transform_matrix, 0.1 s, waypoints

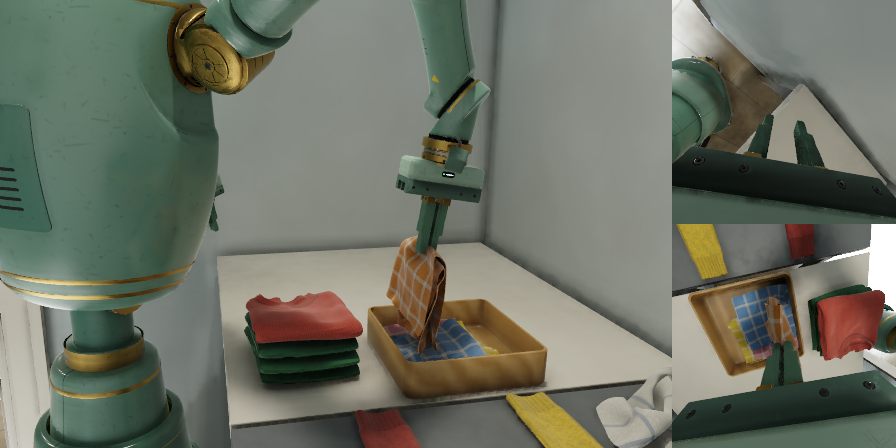R 155 -505 986, -11 13 -99, -64 75 17, 3. L 374 88 887, 30 0 -95, 91 -30 29, 30. Base. Camera -654 -786 1222, 86 46 -24, 47 -88 1
right matrix: -0.758 -0.644 -0.109 0.155 -0.653 0.747 0.127 -0.505 0.000 0.167 -0.986 0.986; gripper: 0.003
left matrix: 0.283 0.909 0.305 0.374 0.955 -0.298 0.003 0.088 0.094 0.290 -0.952 0.887; gripper: 0.030
base: 0.000 0.000 0.000

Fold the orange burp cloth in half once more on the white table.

right matrix: -0.758 -0.641 -0.120 0.159 -0.652 0.745 0.141 -0.512 -0.001 0.186 -0.983 0.980; gripper: 0.004
left matrix: 0.282 0.908 0.308 0.374 0.955 -0.296 -0.002 0.088 0.090 0.295 -0.951 0.887
